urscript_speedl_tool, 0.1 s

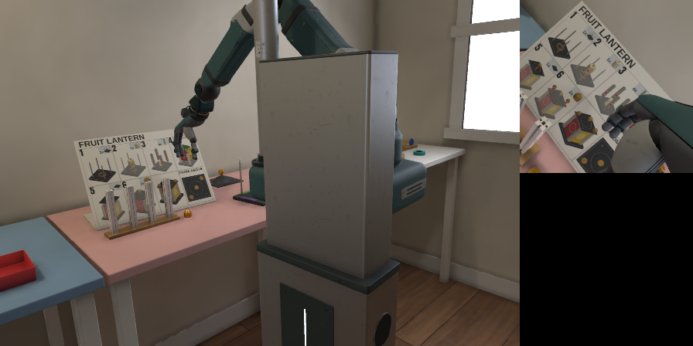R -250 233 1249, 0 100 0, -73 0 68, 64, tips 15 7 124, 21 87 126, 4 86 125. Base. Camera 437, -1 24 97, 100 4 0

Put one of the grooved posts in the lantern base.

speedl(in_tool([0.000, 0.000, 0.000, 0.00, 0.00, 0.00]), a=5)
rq_move(84)
set_thumb([0.000, 0.000, 0.000])
set_index([0.000, 0.000, 0.000])
set_middle([0.000, 0.000, 0.000])
set_base([-0.277, 0.003, -0.24])
